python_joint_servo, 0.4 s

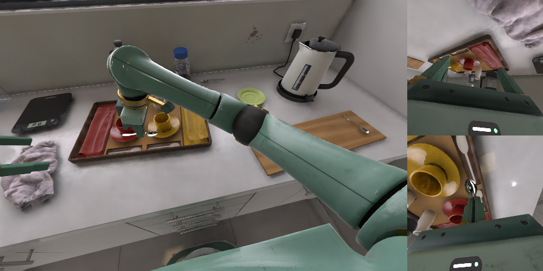R joints 76 -8 -58 74 103 -126 32, 495 117 92, 2 22 -97, -99 14 1, 4. L joints 101 95 -93 119 126 -62 -17, 446 366 131, 42 -49 -77, 76 65 0, 109. Torso joints 275. Base. Head -12 52. Camera 166 -15 453, 60 -13 -79, -21 -98 0
right.servo_j([1.335, -0.146, -1.020, 1.299, 1.804, -2.208, 0.562])
right.gripper.move(0.004)
left.servo_j([1.757, 1.663, -1.622, 2.072, 2.204, -1.078, -0.292])
left.gripper.move(0.109)
torso.move(0.275)
base.move(0.000, 0.000, 0.000)
head.move(-0.209, 0.907)

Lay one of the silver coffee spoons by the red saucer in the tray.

right.servo_j([1.315, -0.367, -1.025, 0.969, 1.560, -1.995, 0.278])
right.gripper.move(0.000)
head.move(-0.210, 0.907)
